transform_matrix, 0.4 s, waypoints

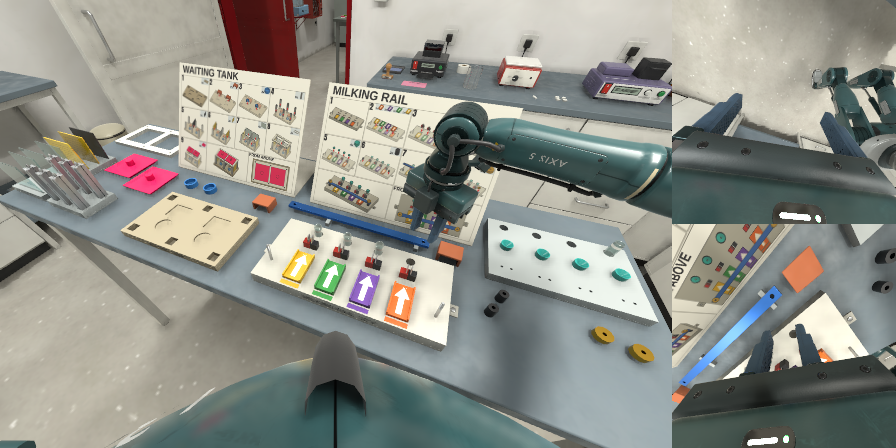R 467 -177 95, 0 1 -100, -79 -62 0, 32. L 217 471 206, 0 0 -100, -19 -98 0, 110. Base. Head 0 45. Camera 110 0 473, 70 0 -71, 0 -100 0
right matrix: 0.618 -0.786 0.000 0.467 -0.786 -0.618 0.006 -0.177 -0.005 -0.004 -1.000 0.095; gripper: 0.032
left matrix: 0.981 -0.192 -0.004 0.217 -0.192 -0.981 0.002 0.471 -0.004 -0.001 -1.000 0.206; gripper: 0.110
base: 0.000 0.000 0.000
head: -0.002 0.791

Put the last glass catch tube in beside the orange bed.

right matrix: 0.618 -0.786 -0.001 0.466 -0.786 -0.618 0.004 -0.274 -0.004 -0.002 -1.000 0.100
left matrix: 0.981 -0.192 -0.004 0.217 -0.192 -0.981 0.003 0.471 -0.004 -0.002 -1.000 0.206
